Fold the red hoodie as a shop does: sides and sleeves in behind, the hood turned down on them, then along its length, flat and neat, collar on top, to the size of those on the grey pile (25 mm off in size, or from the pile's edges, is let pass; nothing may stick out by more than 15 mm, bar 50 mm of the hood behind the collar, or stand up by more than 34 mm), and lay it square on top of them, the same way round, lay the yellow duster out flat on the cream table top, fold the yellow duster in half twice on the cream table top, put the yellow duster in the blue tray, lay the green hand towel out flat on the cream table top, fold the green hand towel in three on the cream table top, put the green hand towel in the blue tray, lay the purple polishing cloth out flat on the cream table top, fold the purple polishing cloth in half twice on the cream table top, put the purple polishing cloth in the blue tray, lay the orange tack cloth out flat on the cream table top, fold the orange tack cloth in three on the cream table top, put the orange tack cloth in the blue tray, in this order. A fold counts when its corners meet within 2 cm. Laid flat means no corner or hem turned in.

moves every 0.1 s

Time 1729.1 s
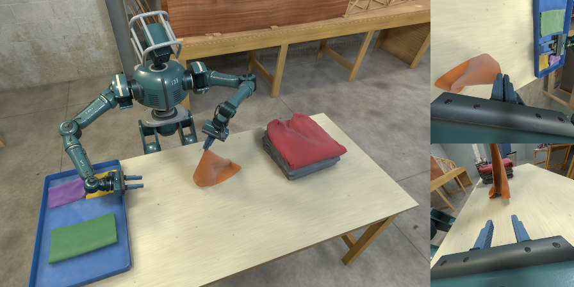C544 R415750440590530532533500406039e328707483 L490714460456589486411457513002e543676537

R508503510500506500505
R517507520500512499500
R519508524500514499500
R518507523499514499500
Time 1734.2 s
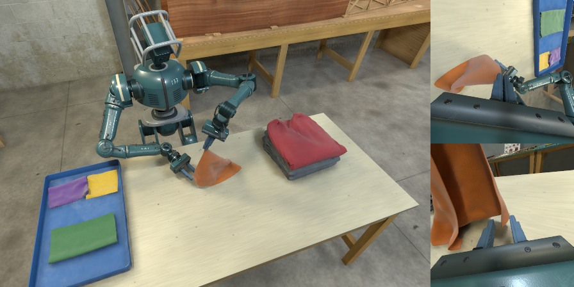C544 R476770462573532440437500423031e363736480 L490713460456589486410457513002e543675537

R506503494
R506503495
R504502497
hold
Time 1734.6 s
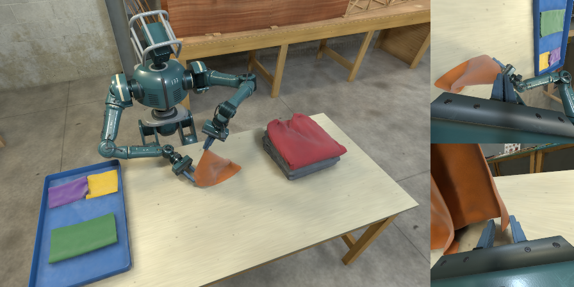C544 R478771460573532440437500423031e366736480 L490714460456589486411457513002e543675537

hold
hold
R499500498500500501486
R498500497500500501468
R498500498
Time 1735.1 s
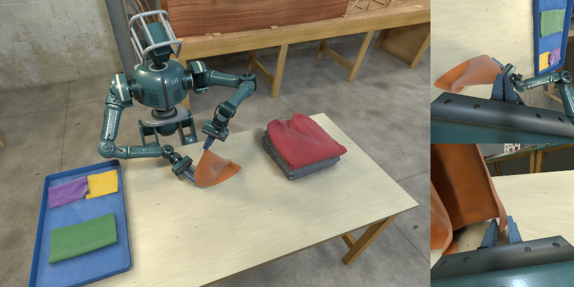C544 R477771459573532440437500423016e365736480 L490714460456589486411457513002e543675537

hold
hold
hold
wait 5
R499500500
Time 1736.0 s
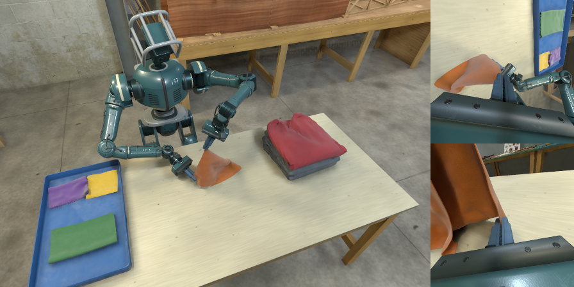C544 R477771459573532440437500423002e365736480 L490714460456589486411457513002e543675537

hold
hold
R500500499
hold
hold
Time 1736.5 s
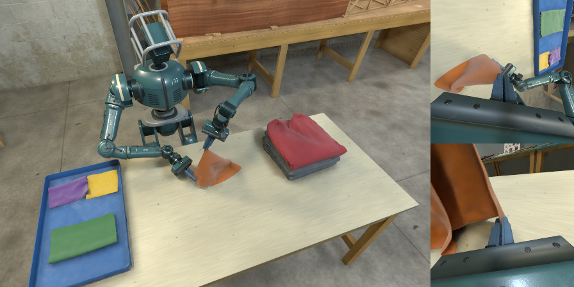C544 R477771459573532440437500423002e365736480 L490714460456589486411457513002e543675537

R500500500
R500499500500499499500 L501499500500501500500
R497495499499494499500 L502497501499503499500
R493490498499488498500 L503494502497506499500
R492487498499485498500 L504492502497507498500
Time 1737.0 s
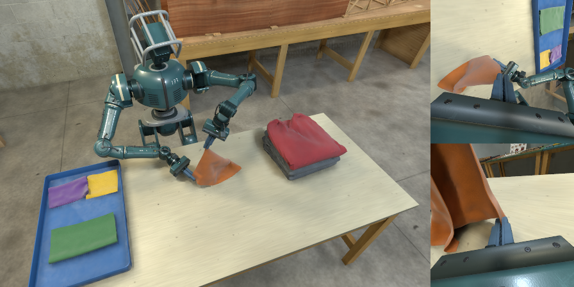C544 R476768458579531447444500417002e360733479 L491712460456589486411459519002e543675537

R492487497499484498500 L505493502497507498500
R491487497499484498500 L505493502497508498500
R491486497499484498500 L505493502497507498500
R491485498499484499500 L504492502498507498500
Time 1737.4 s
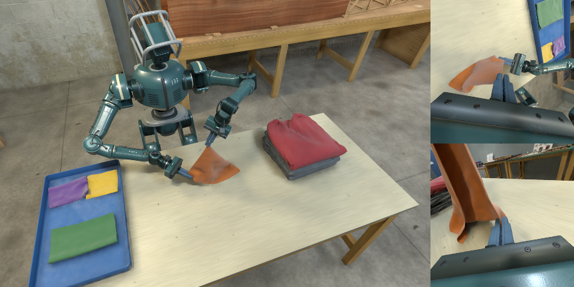C544 R472762457590527467466500406002e351725477 L493709461457589487412463530002e543674537

R491485499500484499500 L504492502498507498500
R492484499500485500500 L503492502497507498500
R492484498500485500500 L503492503497507498500
R492485498500485500500 L503492503497508499500
